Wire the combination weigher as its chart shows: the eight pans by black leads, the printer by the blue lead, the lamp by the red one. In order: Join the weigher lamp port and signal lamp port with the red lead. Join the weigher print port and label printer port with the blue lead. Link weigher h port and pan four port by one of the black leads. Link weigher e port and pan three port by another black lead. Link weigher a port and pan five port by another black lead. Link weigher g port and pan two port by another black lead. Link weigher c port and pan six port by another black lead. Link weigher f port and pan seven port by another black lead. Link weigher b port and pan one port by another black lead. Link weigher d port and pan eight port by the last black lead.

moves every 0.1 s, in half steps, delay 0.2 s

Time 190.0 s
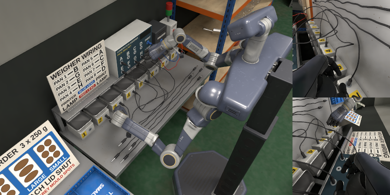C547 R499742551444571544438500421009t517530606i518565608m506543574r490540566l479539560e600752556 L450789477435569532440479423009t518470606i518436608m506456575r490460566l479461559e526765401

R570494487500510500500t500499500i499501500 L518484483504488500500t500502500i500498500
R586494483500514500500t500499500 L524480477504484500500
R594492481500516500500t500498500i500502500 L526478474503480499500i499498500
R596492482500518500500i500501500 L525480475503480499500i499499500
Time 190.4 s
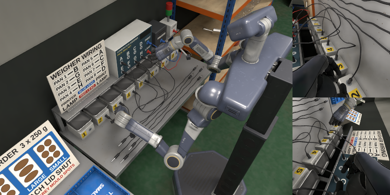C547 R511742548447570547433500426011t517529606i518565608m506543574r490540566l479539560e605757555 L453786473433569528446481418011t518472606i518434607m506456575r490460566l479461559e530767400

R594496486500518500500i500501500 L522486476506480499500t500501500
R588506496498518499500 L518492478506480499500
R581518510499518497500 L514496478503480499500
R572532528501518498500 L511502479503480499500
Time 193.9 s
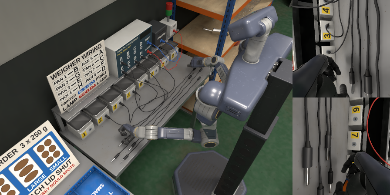C547 R585802606504571571400500506013t518527606i517567608m506543574r490540566l479539560e628778498 L462803450432571479529500404013t518473606i517433608m506456575r490460566l479461559e577777434

R501524503 L501524503500498500500
R498528503500504500500 L500530504500496500500
R495522504500512500500 L497524508500488500500
R494512501500520500500t500501500i500499499 L495514511500480500500
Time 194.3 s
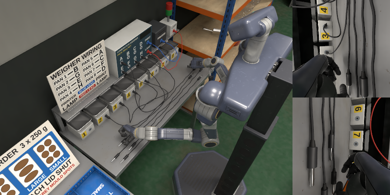C547 R585806606504571571400500506013t518527606i517567608m506543574r490540566l479539560e628778498 L462806451433571479529500404013t518473606i517433608m506456575r490460566l479461559e577776435

R492506502500526500500i500499500 L492504514500474500500t500497499i501503499m500500499r500500499
R489502503500528500500i500499500 L490502512500472500500t500495498i501505498m500500497r500500497l500500497
R491502504502526501500t500503499i500497499r500500499l500500499 L490502512502474501500t500494498i501505498e494502499
R493504503502520501500t499500500i500499500l501500500 L493502512502480501500t500501501i500499501m500500501r500500501l500500501e492502490
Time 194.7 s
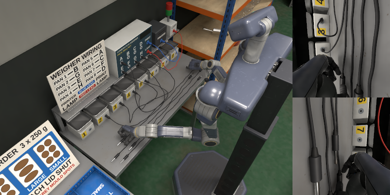C547 R584810607514571569402500520012t517528606i517566608m506543574r490540566l479539560e628778497 L461810453437571470542499409013t518473606i517434607m506456574r490460566l479461559e578776436

R497506501500512500500t500501500l500500501 L496504507499488502500t500502502r500500502l500500502e493502489
R500506500l500500501 L500506500e496502491
Li499499501l500500501
Lt500502501
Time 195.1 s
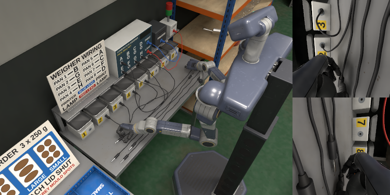C547 R582810608524571567406500534010t517529606i518565608m506543574r490540566l479539559e629778498 L459810455441571460556500417009t518470606i518436607m507456574r490460565l479461559e577776435

Rt501499500 L501504498501500498500
Rt501505500i501495500 Lt501496501i501504501
Lt501496500
Rt500504500 Li501505500
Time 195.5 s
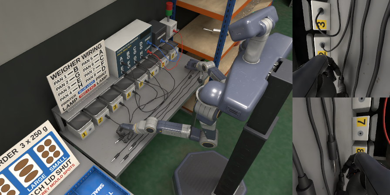C547 R582811608524571567406499535010t517529606i518565607m506543574r490540566l479539560e629778498 L459810455441571460556500417010t517470606i518436607m507456574r490460566l479461560e576777434

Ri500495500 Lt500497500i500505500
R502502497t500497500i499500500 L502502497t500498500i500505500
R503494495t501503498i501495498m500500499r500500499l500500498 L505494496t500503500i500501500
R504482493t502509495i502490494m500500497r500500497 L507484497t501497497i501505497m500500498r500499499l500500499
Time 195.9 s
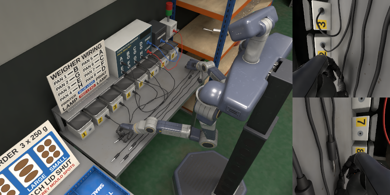C547 R582810608524571567406499535004t517533606i518561607m506543574r490540566l479539560e629778499 L459810455441571461556500417004t517467606i518439608m507456574r490460566l479461560e576777434

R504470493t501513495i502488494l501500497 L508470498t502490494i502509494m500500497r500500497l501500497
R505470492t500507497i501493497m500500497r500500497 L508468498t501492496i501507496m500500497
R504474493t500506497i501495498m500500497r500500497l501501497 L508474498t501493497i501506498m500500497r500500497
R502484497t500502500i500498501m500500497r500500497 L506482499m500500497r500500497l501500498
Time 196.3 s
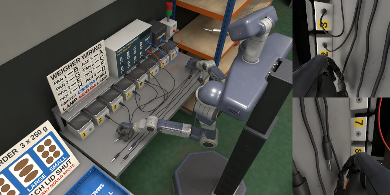C547 R582807607524571566406500534003t518534606i518559607m506543571r490540563l479539558e629778498 L460807455442571461556500417003t518467606i518442607m507456573r490460564l479461558e577777435

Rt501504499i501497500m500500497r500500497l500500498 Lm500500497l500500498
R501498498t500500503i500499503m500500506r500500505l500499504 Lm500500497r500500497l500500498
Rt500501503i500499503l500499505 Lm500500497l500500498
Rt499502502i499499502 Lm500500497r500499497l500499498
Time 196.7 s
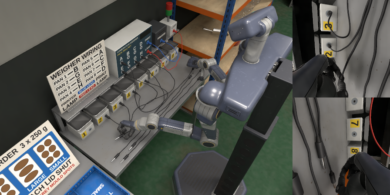C547 R583804606524571566406500534000t518540604i520552605m507543568r490540560l479540555e629778498 L461803455442571461556500417003t518466606i518442608m507456569r490460561l479461555e577776435

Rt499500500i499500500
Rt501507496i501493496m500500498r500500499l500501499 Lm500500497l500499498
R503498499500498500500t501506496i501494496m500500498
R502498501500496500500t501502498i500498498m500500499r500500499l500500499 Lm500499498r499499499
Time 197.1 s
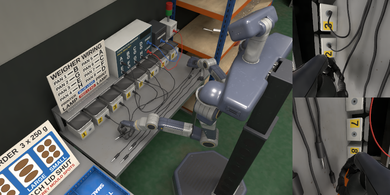C547 R583804606524571566406500534000t517540607i519552608m507543574r490540566l479539560e629778497 L461803455442571461556500417003t518466606i518442608m507456565r490459558l479460553e577776435

R502498501502492501500t500495500i499507500m500500501r500500501l500500501
R502496501502486501500t500493501i499509501 Ll500499499
R502496504500480500500t500493501i499509501 Lt500493497r500499499
R503496507500476500500t500492502i499508501
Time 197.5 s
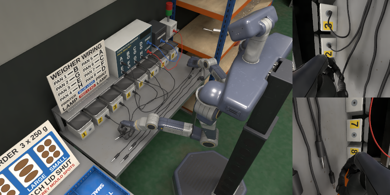C547 R583803607522571567405499531000t517540605i519553607m507543573r490540565l479539559e629778498 L461803455442571461556500417003t518466606i518442608m507455563r490459557l478459552e577776435

R503498507500476500500t500493501i499507500
R502496504500478500500t500494500i499505500
R501496503500484500500
R502498501500490500500
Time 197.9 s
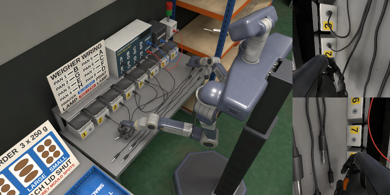C547 R583803608510571570401500515009t517530607i518564608m507543574r490540566l478540560e629778500 L461803455442571461556500417003t517466606i518441608m507455563r490458556l478458551e577776435

R503498499500494500500i500501500
hold
hold
hold
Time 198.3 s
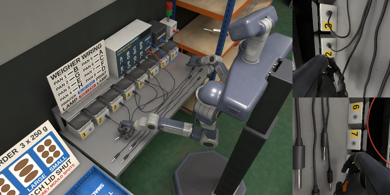C547 R582802609504570571400500506013t517527607i517567608m507543574r490540566l478540560e629778502 L461803455442571461556500417003t517466606i518441608m507455563r490458556l478458551e577776435

R501508498
R501518498
R501526498
R501530498500504500500i500499500
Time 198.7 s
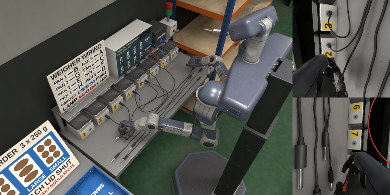C547 R583804609504571571400500506014t517527607i517567608m507543574r490540566l478540560e629778502 L461803455442571461556500417003t517466606i518441608m507455563r490458556l478458551e577776435

R501522498500512500500
R499512497500520500500t500501499
R498504496500526500500t500501500
R498500496500528500500i500499500
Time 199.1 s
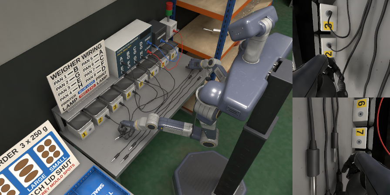C547 R583809609508571570401500512013t517527607i517566608m507543574r490540566l478540560e629778500 L461803455442571461556500417003t517466606i518441608m507455563r490458556l478458551e577776435

R499500497500526500500t500503499i500497499r500500499l500500499
R499504497500520500500t500500499i500499500r500500501l500499500
R499506497502512501500t500501500
R501506498r500500501
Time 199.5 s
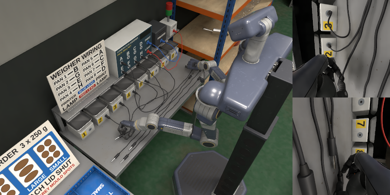C547 R583810608522571567405500531011t517529606i518565608m507543574r490540565l478539559e629778498 L461803455442571461556500417003t517466606i518441608m507455563r490458556l478458551e577776435

R501506498
R501506498498500499500
hold
Rt501499501
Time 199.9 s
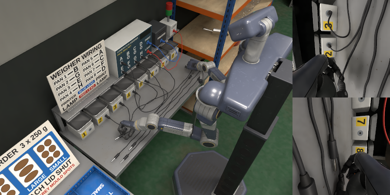C547 R583811608524570567406499535010t517529606i518565608m507543574r490540566l478539560e629778498 L461803455442571461556500417003t517466606i518441608m507455563r490458556l478458551e577776435

hold
Rt501504501i501496501
hold
Ri501495500
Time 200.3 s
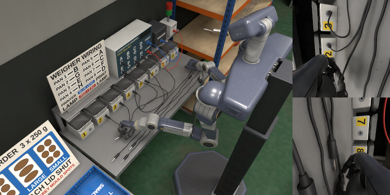C547 R583811608524570567406499535010t517529606i518565607m507543574r490540566l478539560e629778498 L461803455442571461556500417003t517466606i518441608m507455563r490458556l478458551e577776435

Rt500503500i500494500
R504502498
R505494496t501499500i500499500
R503484495t501503497i501495497m500500499r500500498l501501499
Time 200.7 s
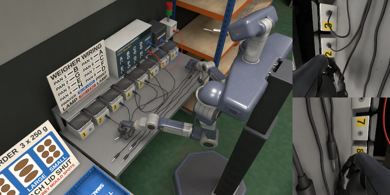C547 R582810608524570567406499535004t517533607i518560608m507543574r490540566l478539560e629778498 L461803455442571461556500417003t517466606i518441608m507455563r490458556l478458551e577776435

R504470493t501510494i502491494m500500497r500500497l501501497e492500495
R503468492t501508496i502493496
R504474493i501494498m500500497r500500497l501500497
R500482496m500500497r500500497
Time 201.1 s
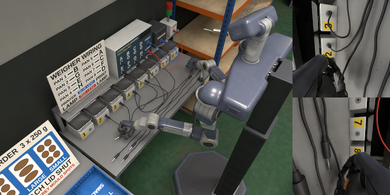C547 R583806607524571566406500535003t517533606i519558607m507543572r490540564l479540558e629778497 L461803455442571460556500417003t517466606i518441608m507455563r490458556l478458551e577777435

R501492498m500500497l500500498
Rm500500497r500500497l500500498
hold
Rm500500497r500500497l500501498
